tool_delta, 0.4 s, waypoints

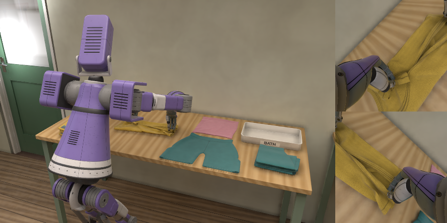R -1 846 1680, -8 94 -34, 21 35 91, 0, tips 16 44 122, 21 58 125, 5 55 124, -12 53 121. L -257 839 1799, -19 94 -30, -52 -35 -78, 0, tips 16 -43 122, 21 -57 125, 4 -55 124, -12 -53 122. Base. Camera 879, -1 39 92, 100 1 0

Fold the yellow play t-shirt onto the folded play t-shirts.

R499510502472500500516t499485503i500506501m499507501r500510500 L500491501528500500515t499514502i500494500m500492501r500490500 B500500500
